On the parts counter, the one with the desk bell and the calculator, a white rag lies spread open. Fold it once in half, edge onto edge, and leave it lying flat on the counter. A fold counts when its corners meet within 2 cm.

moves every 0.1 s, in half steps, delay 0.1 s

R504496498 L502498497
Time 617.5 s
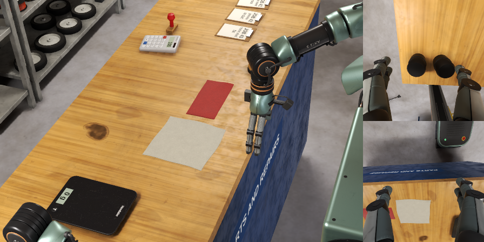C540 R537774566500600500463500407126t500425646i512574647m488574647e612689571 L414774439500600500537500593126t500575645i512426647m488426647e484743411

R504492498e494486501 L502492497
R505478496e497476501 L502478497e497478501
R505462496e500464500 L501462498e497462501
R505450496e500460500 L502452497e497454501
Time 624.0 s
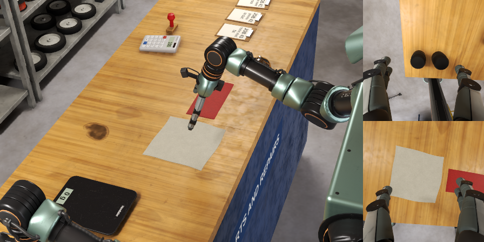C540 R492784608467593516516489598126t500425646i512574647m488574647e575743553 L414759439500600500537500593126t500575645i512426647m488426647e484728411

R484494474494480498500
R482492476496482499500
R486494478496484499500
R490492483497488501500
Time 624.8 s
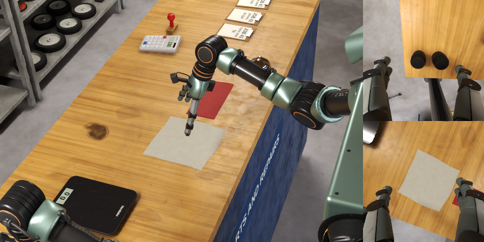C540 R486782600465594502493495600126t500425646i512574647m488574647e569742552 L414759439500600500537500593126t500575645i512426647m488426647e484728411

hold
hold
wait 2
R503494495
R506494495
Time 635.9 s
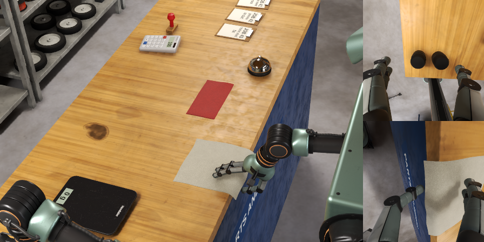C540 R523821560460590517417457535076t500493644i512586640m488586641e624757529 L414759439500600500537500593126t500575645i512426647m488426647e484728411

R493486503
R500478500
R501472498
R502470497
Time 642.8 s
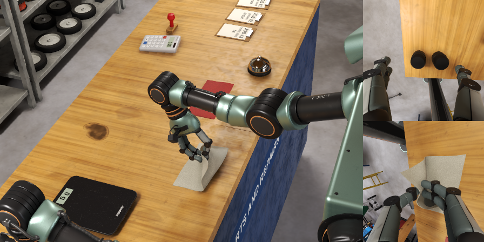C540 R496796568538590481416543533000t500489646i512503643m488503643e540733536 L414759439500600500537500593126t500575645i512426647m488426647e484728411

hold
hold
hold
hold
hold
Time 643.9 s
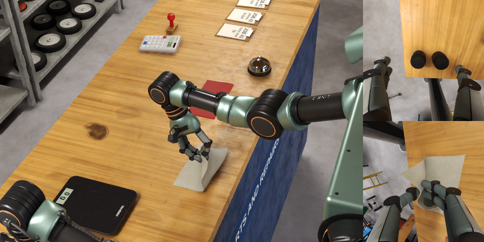C540 R495796568536591482415540534000t500489646i512503643m488503643e541734536 L414759439500600500537500593126t500575645i512426647m488426647e484728411

R480514501511506512500
R478522504508504510500
R477532509504502508500
R481534506506500509500
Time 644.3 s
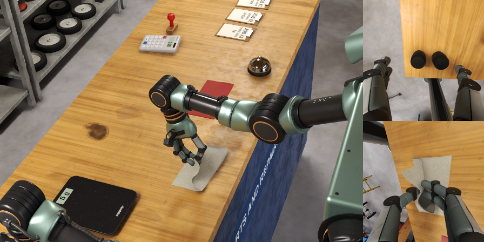C540 R489801569528595487414531540000t500489646i512503643m488503643e541735535 L414759439500600500537500593126t500575645i512426647m488426647e484728411

R489532502507498512500
R497520501
hold
hold
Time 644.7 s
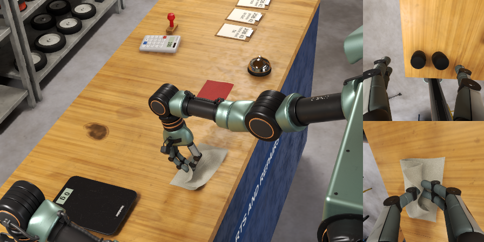C540 R486808571522597490412524540000t500489646i512503643m488503643e539733534 L414759439500600500537500593126t500575645i512426647m488426647e484728411

hold
hold
R504498498502518501500
R506496499502538501500
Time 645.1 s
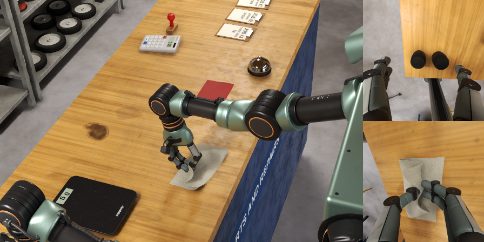C540 R485808571521597490412524542000t500489646i512503643m488503643e539733534 L414759439500600500537500593126t500575645i512426647m488426647e484728411

R506496499502554501500
R504496498502562501500
R506496499502566501500
R506496499501566503500
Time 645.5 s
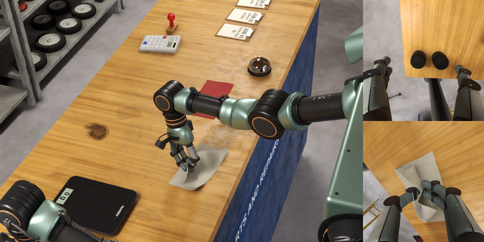C540 R485808571515597484437522575000t500489646i512503643m488503643e541734536 L414759439500600500537500593126t500575645i512426647m488426647e484728411

R504498498501568503500
R504498498502564501500
R504496498503556499500
R504496498500542500500
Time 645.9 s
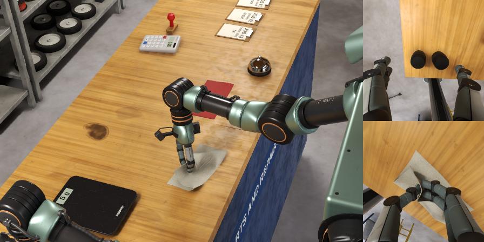C540 R486808572505598480479521596000t500489646i512503643m488503643e547740538 L414759439500600500537500593126t500575645i512426647m488426647e484728411

R503498499500522500500
hold
R502496497
hold
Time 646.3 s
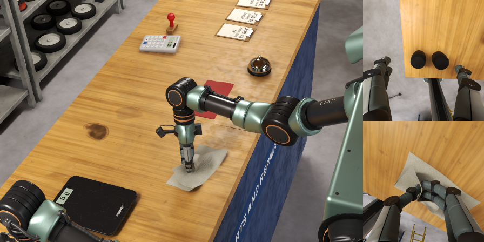C540 R486808572502598479493521598000t500489646i512503643m488503643e550742538 L414759439500600500537500593126t500575645i512426647m488426647e484728411

hold
hold
Rt500496500i500511504m500511504
Rt500491499i500518504m500517504
Ri500515503m500515503
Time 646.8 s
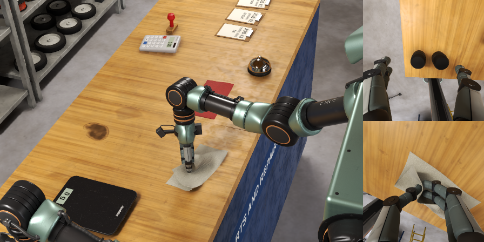C540 R486808572502598479493521598003t500488646i512508645m488508645e550742538 L414759439500600500537500593126t500575645i512426647m488426647e484728411

Rt500495500i500506501m500506501
Rt500499500
R500496500501496503500
R497496505501492503500
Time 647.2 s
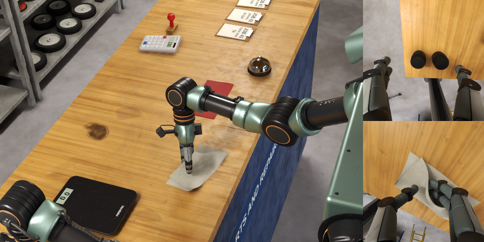C540 R486808572502598479493521598020t500481645i512518647m488518647e550742538 L414759439500600500537500593126t500575645i512426647m488426647e484728411

R497494508502492501500
R497494508503490499500
R497494508502490501500
R498496506502492501500
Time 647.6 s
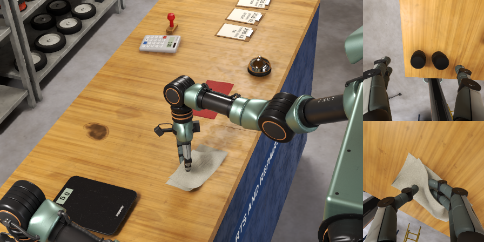C540 R484807574503598481485520597019t500481645i512518647m488518647e547738539 L414759439500600500537500593126t500575645i512426647m488426647e484728411

R501496503
R502496497500498500500
hold
hold
R512502508504490501500
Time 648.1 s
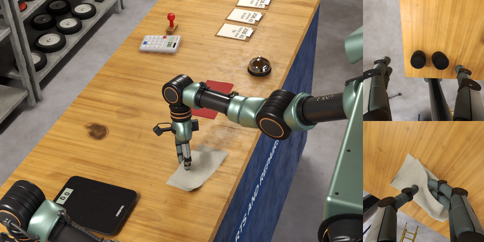C540 R484807575503598481482519597019t500481645i512518647m488518647e546737539 L414759439500600500537500593126t500575645i512426647m488426647e484728411

R521506519508480503500
R526508525508472503500
R530510527509468504500
R535502526508468506500
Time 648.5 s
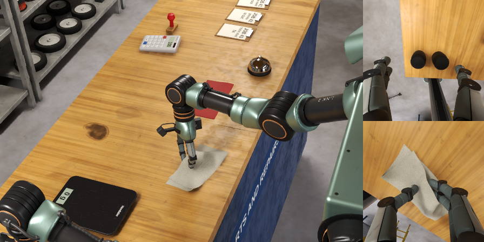C540 R487809579504599485470515594019t500481645i512518647m488518647e548739540 L414759439500600500537500593126t500575645i512426647m488426647e484728411

R542494526505468506500
R544488528505468506500
R544490525505470506500
R542496517504478505500
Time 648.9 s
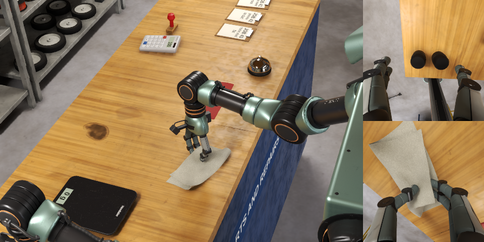C540 R495809585502600492447508584019t500481645i512518647m488518647e557744542 L414759439500600500537500593126t500575645i512426647m488426647e484728411

R544502510504486505500
R544506506504490505500
R541506504504490505500
R535506505504490505500
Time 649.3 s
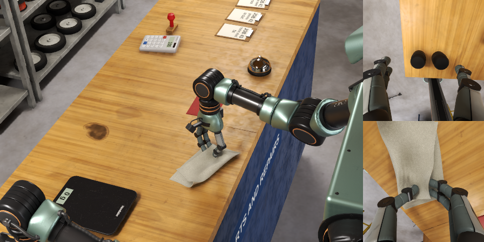C540 R505810589499600495435503576019t500481645i512518647m488518647e572750544 L414759439500600500537500593126t500575645i512426647m488426647e484728411

R528504505502492504500
R516500501
hold
hold
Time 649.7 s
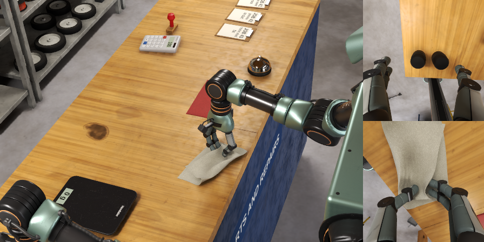C540 R510811590497600496431500573019t500481645i512518647m488518647e577751545 L414759439500600500537500593126t500575645i512426647m488426647e484728411

hold
R501498496502500501500
R502496497498506499500
R503494495493518493500
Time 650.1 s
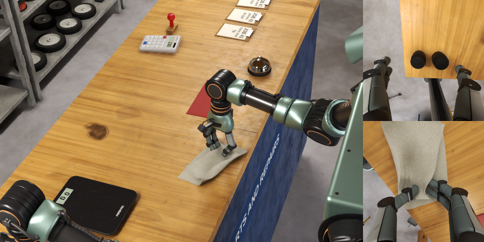C540 R509811590496600497431500573019t500481645i512518647m488518647e577751545 L414759439500600500537500593126t500575645i512426647m488426647e484728411

R501492496491524489500
R502492494490526486500
R502492497490526486500
R503492495491524489500
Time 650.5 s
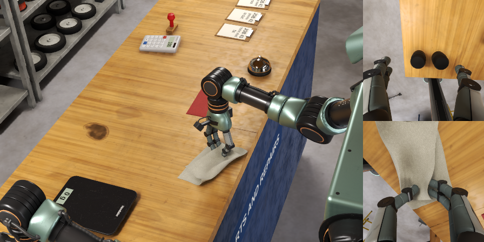C540 R510810589503599490444510583019t500481645i512518647m488518647e571748546 L414759439500600500537500593126t500575645i512426647m488426647e484728411

R503492495493518493500
hold
hold
hold
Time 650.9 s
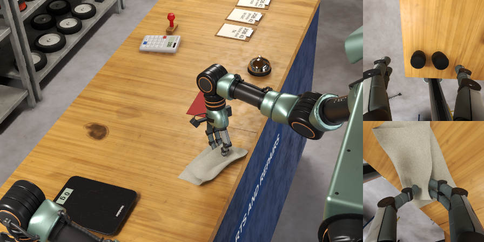C540 R510809589507599485456517588019t500481645i512518647m488518647e567746547 L414759439500600500537500593126t500575645i512426647m488426647e484728411

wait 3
R501498498
hold
hold
Rt500509501i500491500m500491500
Rt500510500i500487496m500487496
Rt500508500i500487496m500486496
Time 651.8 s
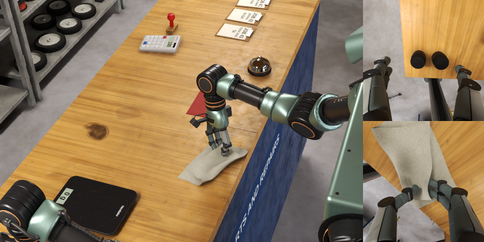C540 R510809589507599485456517588016t500483645i512516647m488516647e567746547 L414759439500600500537500593126t500575645i512426647m488426647e484728411

hold
hold
Rm500498499
Ri500498499
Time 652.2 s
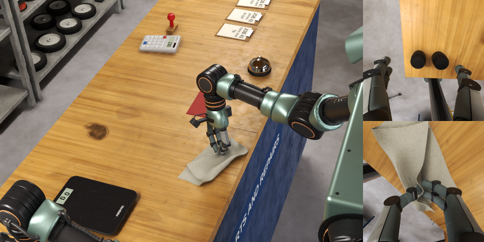C540 R510809589507599485456517588000t500490646i512505644m488504644e567746547 L414759439500600500537500593126t500575645i512426647m488426647e484728411

hold
hold
hold
R492492497507486497500
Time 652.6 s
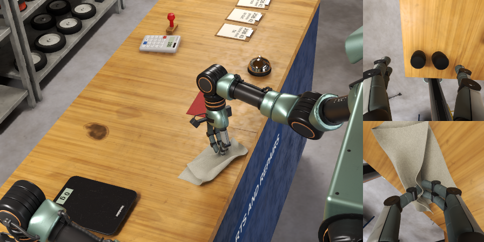C540 R510809589507599485456517588000t500490646i512504644m488504644e567746547 L414759439500600500537500593126t500575645i512426647m488426647e484728411

R482488498512468493500
R479486495513462492500
R480486494513462495500
R479484495515464496500
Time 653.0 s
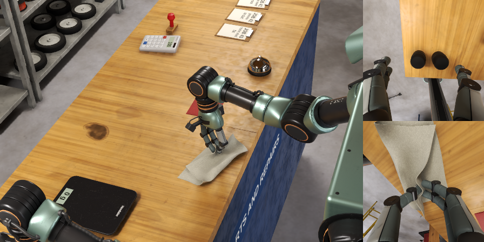C540 R506807589514599495438513577000t500490646i512504643m488504644e562746544 L414759439500600500537500593126t500575645i512426647m488426647e484728411

R483488496514466497500
R489490498508478498500
hold
hold
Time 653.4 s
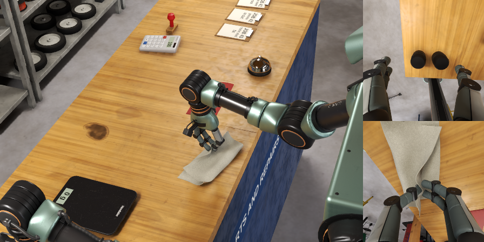C540 R503805589516599506424508564000t500490646i512504643m488504644e560747540 L414759439500600500537500593126t500575645i512426647m488426647e484728411

hold
hold
R502498497
hold
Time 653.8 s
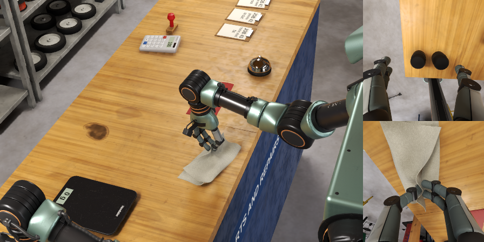C540 R503805589516599505424509564000t500490646i512504643m488504644e560747540 L414759439500600500537500593126t500575645i512426647m488426647e484728411

hold
hold
hold
R502496497
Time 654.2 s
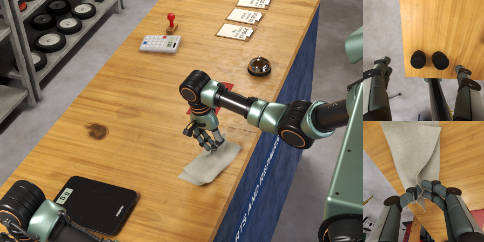C540 R503805589516599505424508564000t500490646i512504643m488504644e560747540 L414759439500600500537500593126t500575645i512426647m488426647e484728411

R502494489504508501500
R501490481511516502500
R501488477512518501500
R501488477512518501500
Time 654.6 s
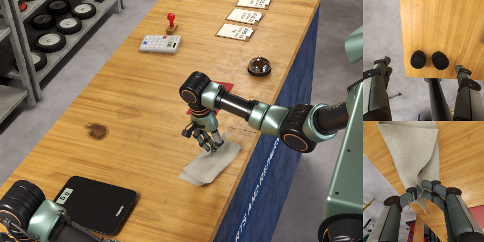C540 R503804587515598509429505570000t500490646i512504643m488504644e561749539 L414759439500600500537500593126t500575645i512426647m488426647e484728411

R500488478512520501500
R498492482510516500500
R492500494506500499500
R488508511501484498500
